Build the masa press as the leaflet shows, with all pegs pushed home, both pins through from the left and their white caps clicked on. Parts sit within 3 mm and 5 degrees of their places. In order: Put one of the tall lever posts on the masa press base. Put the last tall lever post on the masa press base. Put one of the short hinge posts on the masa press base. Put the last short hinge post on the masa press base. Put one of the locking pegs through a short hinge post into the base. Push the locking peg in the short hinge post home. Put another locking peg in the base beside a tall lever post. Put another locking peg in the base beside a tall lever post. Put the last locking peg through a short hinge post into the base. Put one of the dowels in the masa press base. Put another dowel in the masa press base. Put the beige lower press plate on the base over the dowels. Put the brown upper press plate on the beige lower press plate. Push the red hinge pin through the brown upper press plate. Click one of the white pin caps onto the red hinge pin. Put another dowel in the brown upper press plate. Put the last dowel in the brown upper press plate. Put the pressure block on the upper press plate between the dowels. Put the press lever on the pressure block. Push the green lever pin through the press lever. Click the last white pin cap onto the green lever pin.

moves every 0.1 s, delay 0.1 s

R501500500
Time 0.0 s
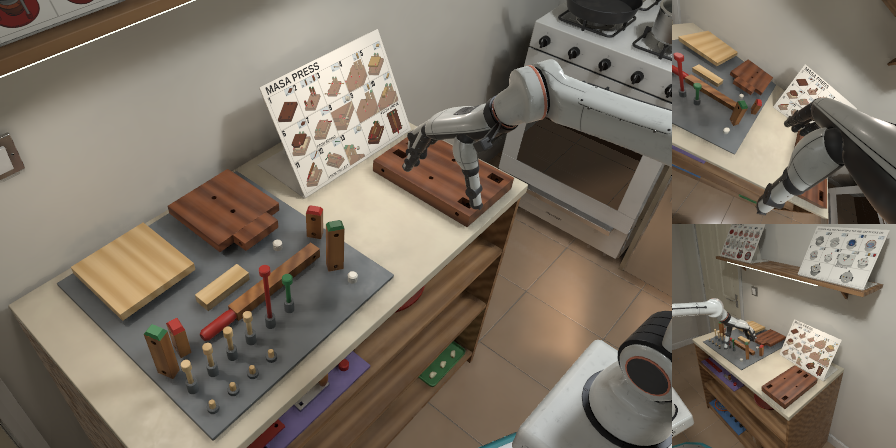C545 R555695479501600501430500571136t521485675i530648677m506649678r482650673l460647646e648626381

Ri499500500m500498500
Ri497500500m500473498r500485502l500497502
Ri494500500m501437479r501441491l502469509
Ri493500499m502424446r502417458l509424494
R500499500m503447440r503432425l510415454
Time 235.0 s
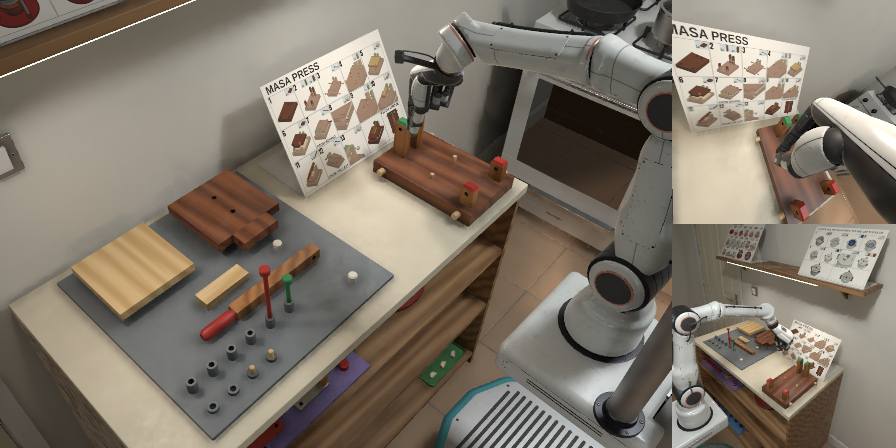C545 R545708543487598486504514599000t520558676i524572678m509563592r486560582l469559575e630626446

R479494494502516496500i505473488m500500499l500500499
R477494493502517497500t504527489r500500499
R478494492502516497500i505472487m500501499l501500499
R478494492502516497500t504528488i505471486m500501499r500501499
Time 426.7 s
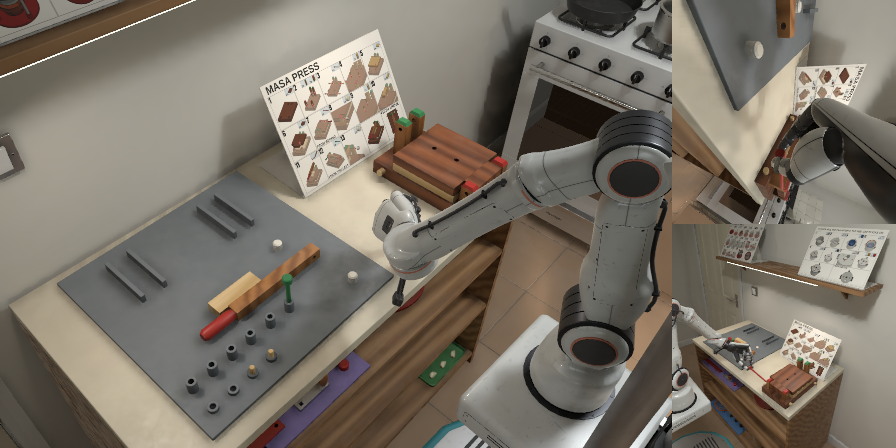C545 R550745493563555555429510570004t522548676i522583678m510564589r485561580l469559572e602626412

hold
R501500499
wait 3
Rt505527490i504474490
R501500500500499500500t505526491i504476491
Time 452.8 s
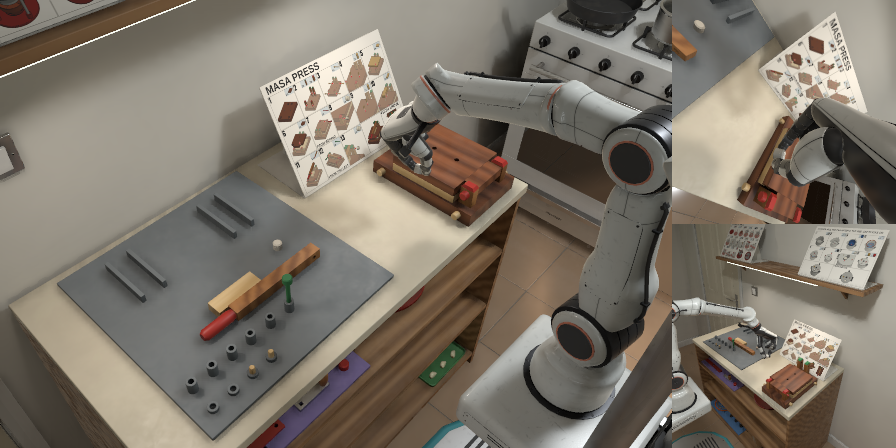C545 R554720525537593507433521571005t521547676i522583678m509564590r486560580l469559573e609626417

R546489533487503511500
R545491531488503511500
R545495529491503513500
R543499526493503515500
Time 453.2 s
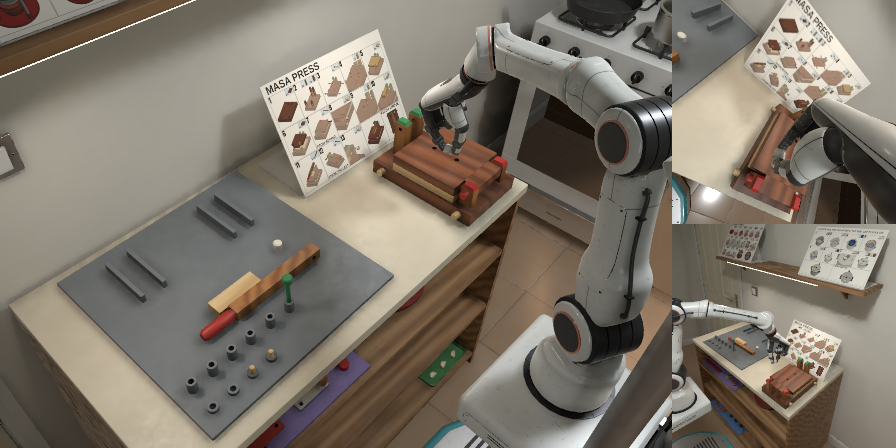C545 R572716538519597489432521570005t521547676i522583678m509564590r486560580l469559573e610627428

R542502522496503516500
R542503520498503517500
R542504518499503518500t503521493m500500499r499501499
R541505518499503518500
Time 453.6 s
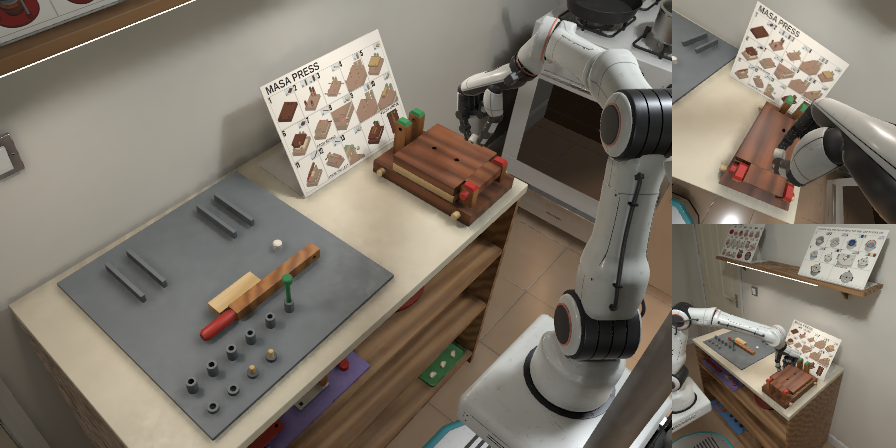C545 R589717547493598484431507572005t521547676i522583678m509564590r486560580l469559573e616630437

R541505519499503518500
R541506519499503518500
R540508517499502518500
R538509515500502518500
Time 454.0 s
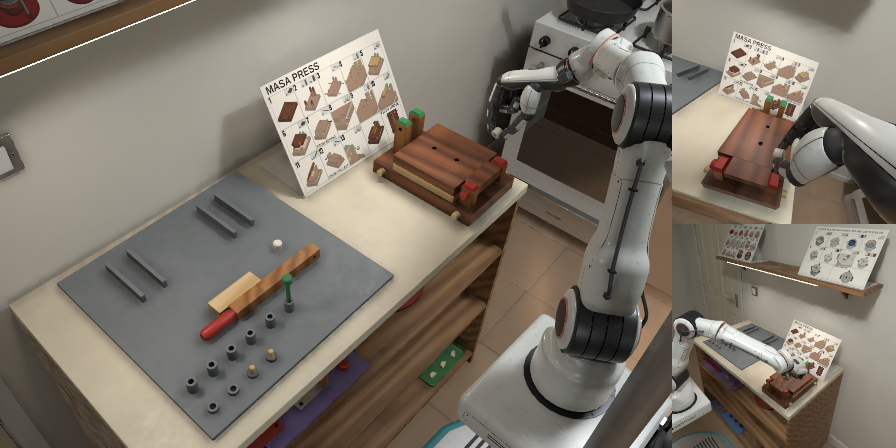C545 R605719556466593484434489574004t521547676i522583678m510564589r485561580l469559573e627637450

R531511511501500517500
R525513508503498517500
R517515505506496516500
R512517502508494515500
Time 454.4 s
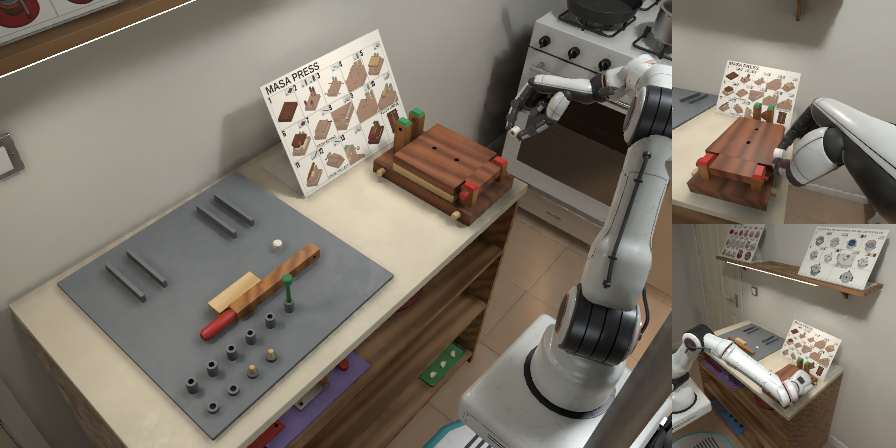C545 R616724561444582487437468571004t521547676i522583678m510564589r485561580l469559573e638647461

R509518501509494514500
R509519501509494515500
R508519501509493515500
R508520501509493515500
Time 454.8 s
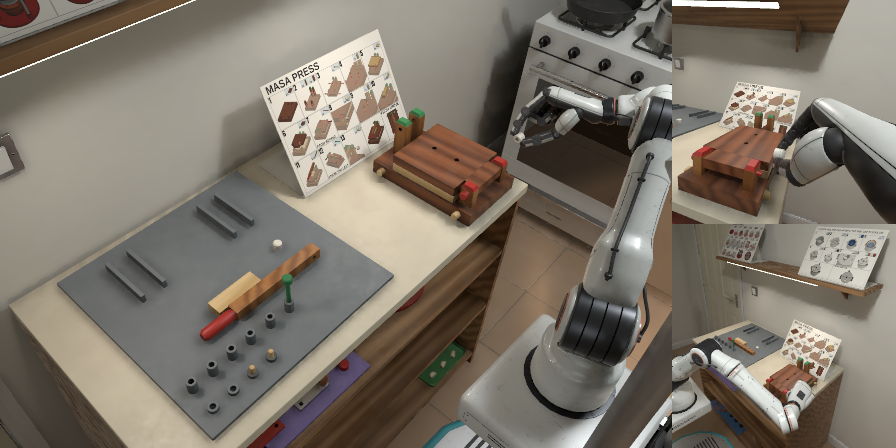C545 R620731562429570493441445559004t521547676i522583678m510564589r485561580l469559573e646659470

R507520501509493515500
R503520500507494513500
R496522498505495511500
R489524496504496508500
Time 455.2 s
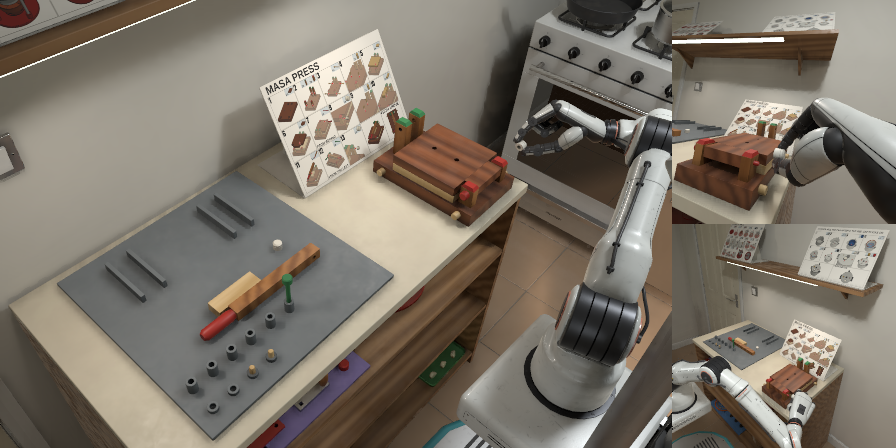C545 R622739563417555494449428547004t521547676i522583678m510564589r485561580l469559573e652676479

R485521495
R485516494500499501500
R491508496
hold
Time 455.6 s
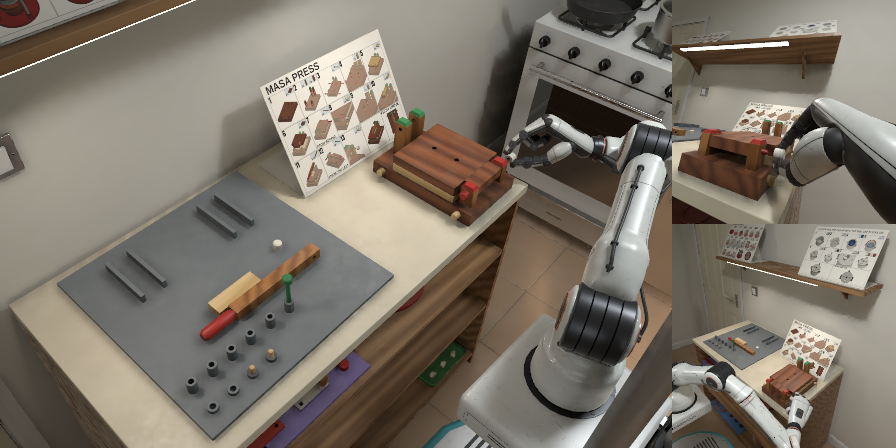C545 R617746562415552494451425545004t521547676i522583678m510564589r485561580l469559573e651679481

hold
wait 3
R499499498
R498499498
R498499498
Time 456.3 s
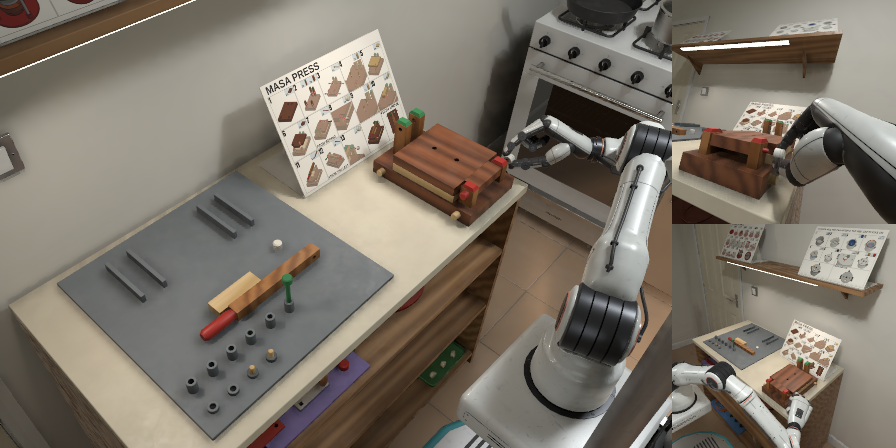C545 R616746562415553494450426545004t521547676i522583678m510564589r485561580l469559573e651679481

hold
Rt504521493
hold
hold
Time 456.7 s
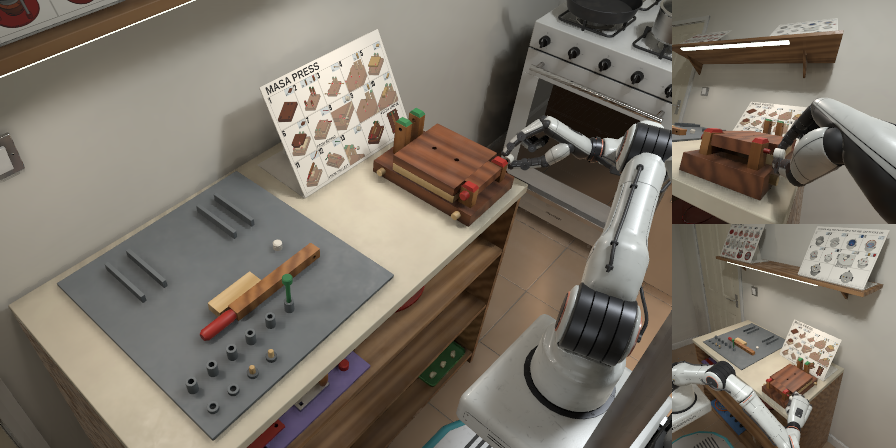C545 R616746561415553494450426545004t522547676i522583678m510564589r485561580l469559573e651679481

R498500498499501501500
R496500497499502502500
R496499496
R496498496500500500500
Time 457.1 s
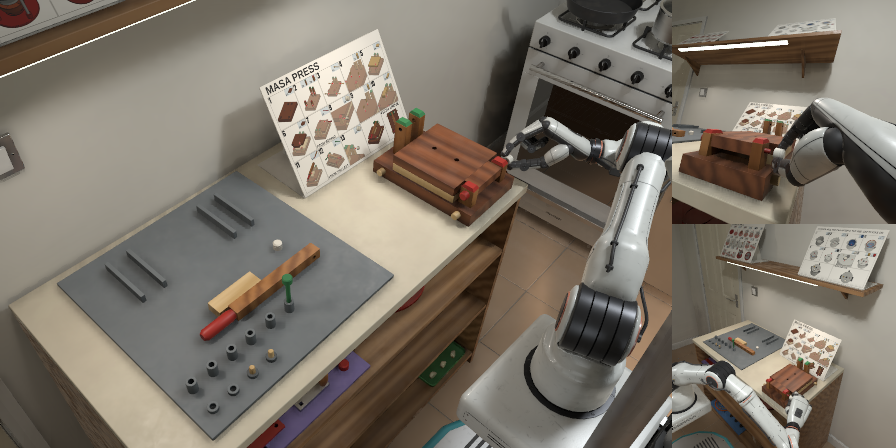C545 R615746561414551495453425546004t522547676i522583678m510564589r485561580l469559573e650678480

R497498497
R497499497
R498499496
R498499496
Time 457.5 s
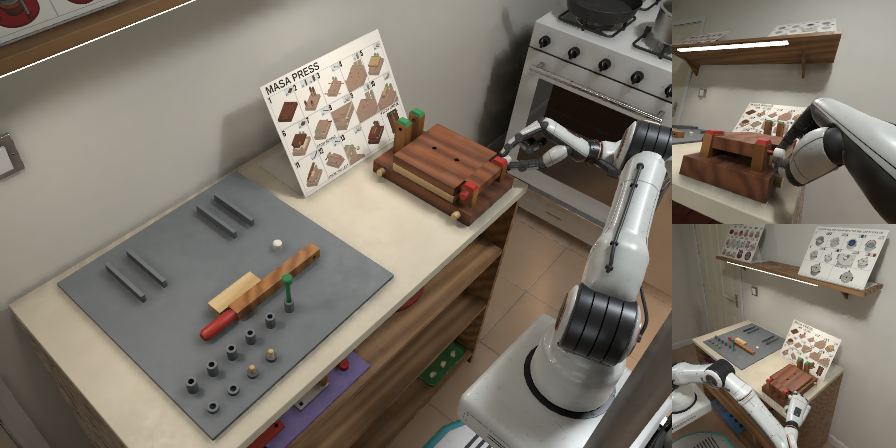C545 R614746560414551494452425546004t522547676i522583678m510564589r485561580l469559573e650676480

R497499496
R497500496
R497500496
hold
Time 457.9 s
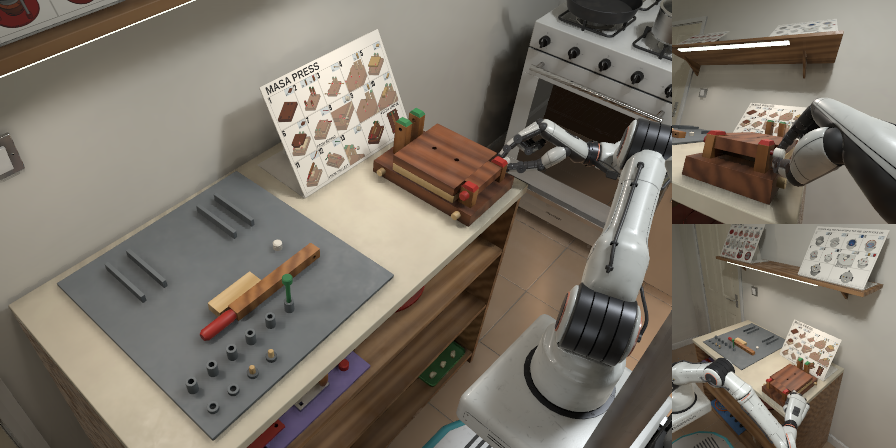C545 R613746558414551494452425546004t522547676i522583678m510564589r485561580l469559573e650675480

hold
hold
R499498498
R498498498
R497498498
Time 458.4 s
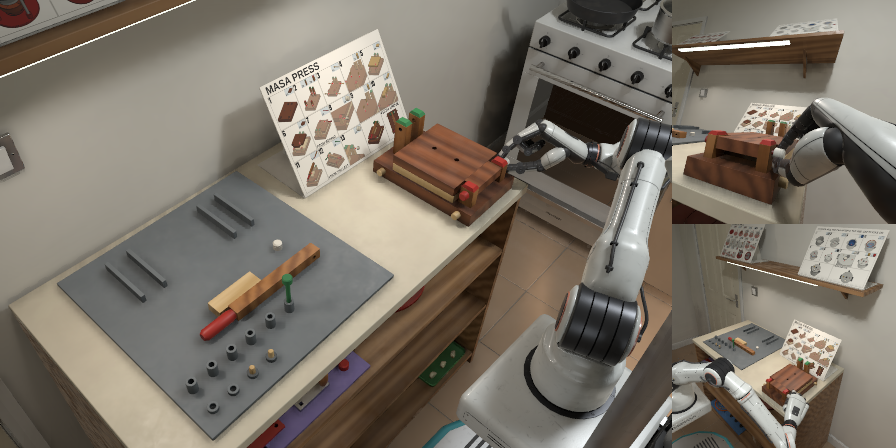C545 R612746558414551494452425546004t522548676i522583678m510564589r485561580l469559573e649675480

R497499497t502520494
R498499497
R499499498
hold
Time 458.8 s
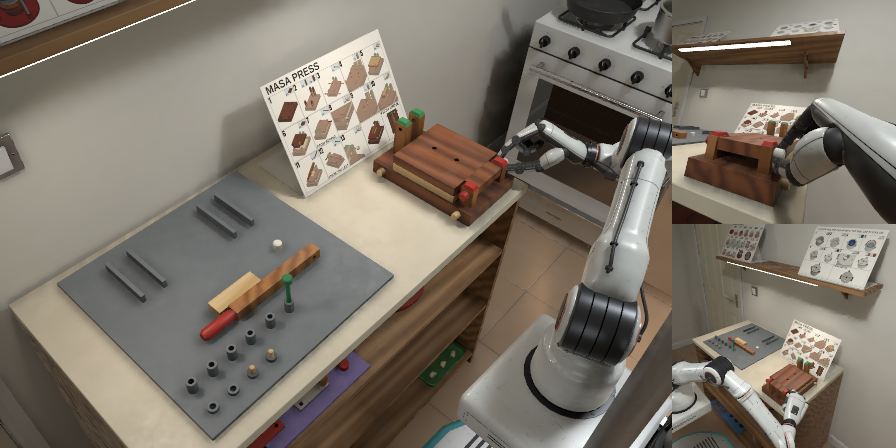C545 R612746557414551494452425546004t522547676i522583678m510564589r485561580l469559573e649674479

hold
R498500498
hold
hold
hold
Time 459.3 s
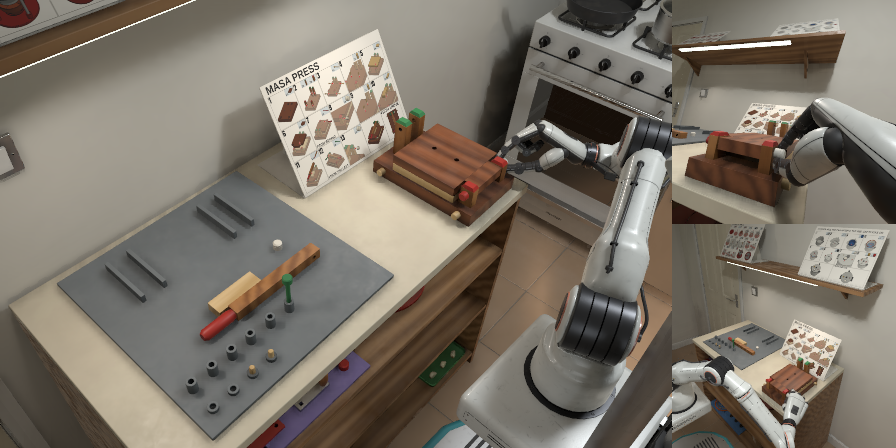C545 R611746557414551494452425546004t521548676i522583678m510564589r485561580l469559573e649674479

Rt502510497i502490497
Rt500499500i500499500l500500501
Ri500501500l500500501
R499500498t500499500i499501500l501500500
Rt501499500i500502500l501500500
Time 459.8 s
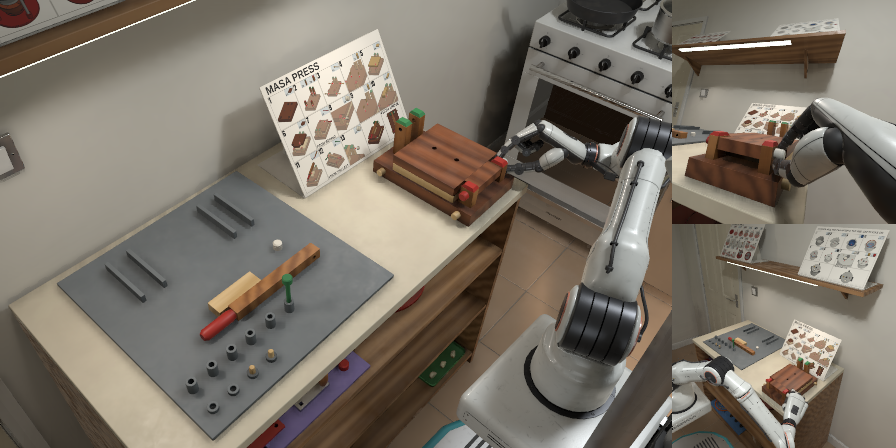C545 R611746557414551494452425546007t520546676i522585678m510564589r485561580l468559573e649674479

Rt501497500i500502500
Rt501495500i499504499
Ri499504499
Rt502496500
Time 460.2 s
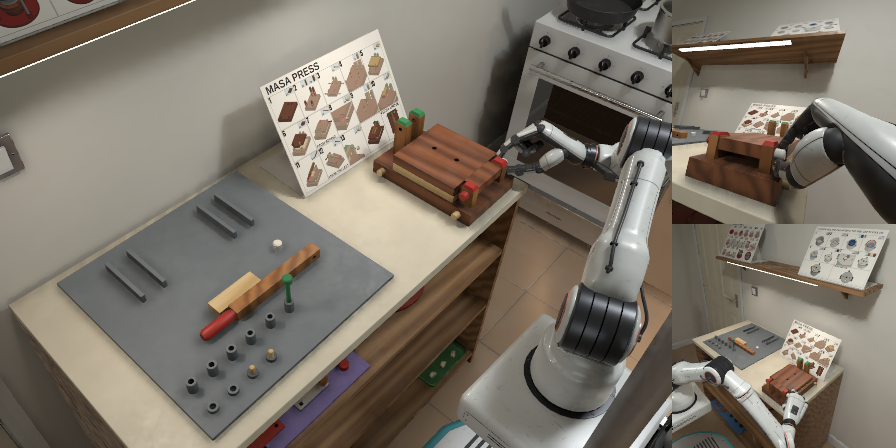C545 R611746557414551494452425546012t519542676i522587677m510564589r485561579l469559573e649674479

Rt502497500i499503500
Rt503497501
Rt503498501
Ri499503501
R499499499
R500499500
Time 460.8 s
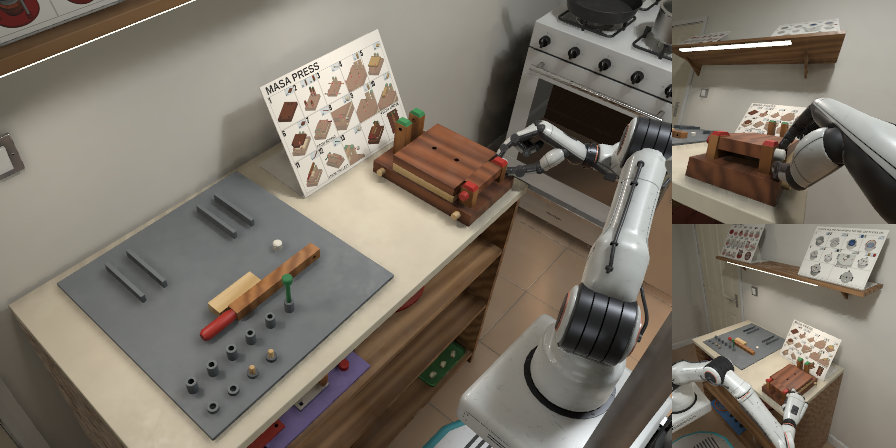C545 R611746557414551494452425546014t520541676i522588677m510564589r485561579l469559573e649674479

R501499501t503499500i499503501
R502499503
R504499505t502500500
R506499506t499502500i499502501
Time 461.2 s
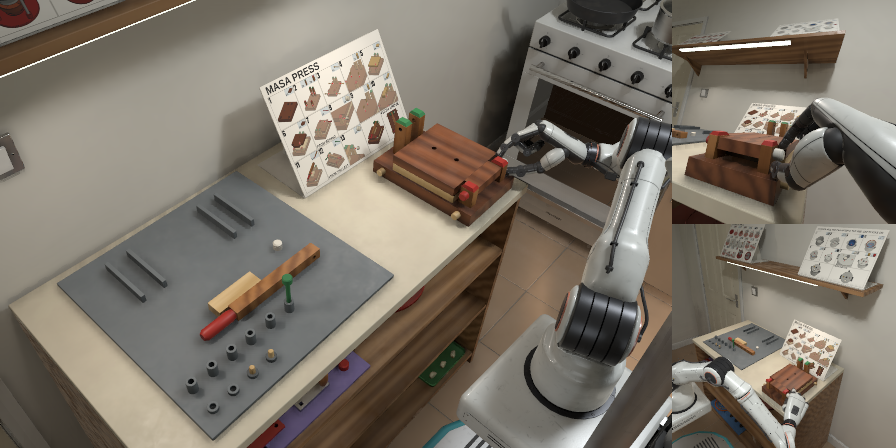C545 R612746558414551494452425546015t523540676i522589677m510564589r485561579l469559573e649676480

R507498506t498503500
R507498505
R507498504m500500503r500499502l500499502
R506498503t500500501i500499499m500499507r500498506l501498505
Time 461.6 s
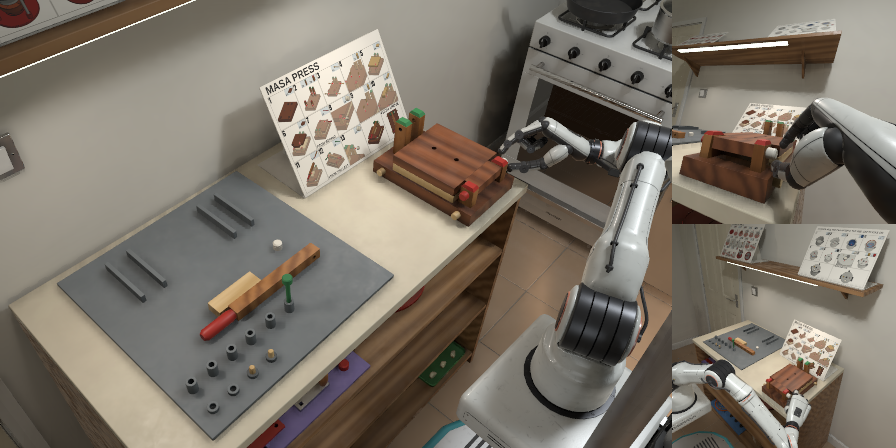C545 R616746561414551494452425546014t521543676i521592679m510564589r485561580l469559573e651678481

R504498502t500499501m499499511r500499505l501497507
R503498501m499500507r500498509l501499505
Ri500500501m499501506l500501504
Ri500500501m500500503r500499506l501500502
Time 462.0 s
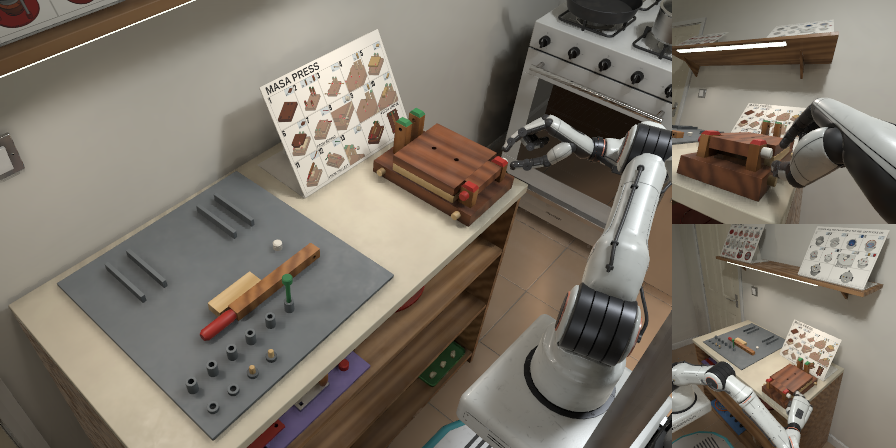C545 R617745562414551494452425546014t521542677i521591678m509562599r485558589l469557580e651679481

Rm500500503l500500502
Ri500499499m500500503r500500502l500499502
R500495500500501498500m500500503
R502487501499502496500m500500503l501499501
